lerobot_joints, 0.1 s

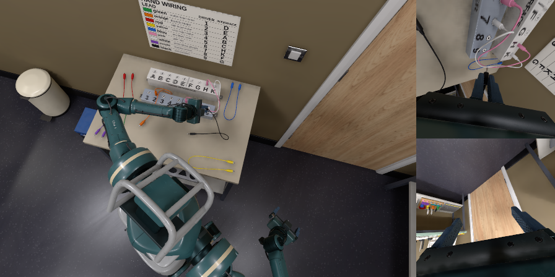R joints 80 88 -109 136 -160 49 -103, 410 -329 99, 71 0 -71, 0 100 0, 110. L joints 52 73 -63 127 38 -62 2, 491 300 147, 71 0 -71, 61 52 61, 10. Torso joints 390. Base. Camera 63 -134 1344, 26 24 -93, 74 -68 3
{"right_j1.pos": 79.8, "right_j2.pos": 88.5, "right_j3.pos": -109.4, "right_j4.pos": 136.3, "right_j5.pos": -159.6, "right_j6.pos": 49.3, "right_j7.pos": -103.3, "right_grip.pos": 100, "left_j1.pos": 52.1, "left_j2.pos": 73.5, "left_j3.pos": -63.1, "left_j4.pos": 126.6, "left_j5.pos": 37.8, "left_j6.pos": -61.8, "left_j7.pos": 2.3, "left_grip.pos": 9, "t1.pos": 390.3, "forward.pos": 0.0, "left.pos": 0.0, "turn_left.pos": 0.0}

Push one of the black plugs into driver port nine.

{"right_j1.pos": 79.8, "right_j2.pos": 88.5, "right_j3.pos": -109.4, "right_j4.pos": 136.3, "right_j5.pos": -159.6, "right_j6.pos": 49.3, "right_j7.pos": -103.3, "right_grip.pos": 100, "left_j1.pos": 51.8, "left_j2.pos": 71.6, "left_j3.pos": -61.4, "left_j4.pos": 125.3, "left_j5.pos": 37.8, "left_j6.pos": -64.6, "left_j7.pos": 10.5, "left_grip.pos": 0, "t1.pos": 390.4, "forward.pos": -0.1, "left.pos": 0.2, "turn_left.pos": 0.0}
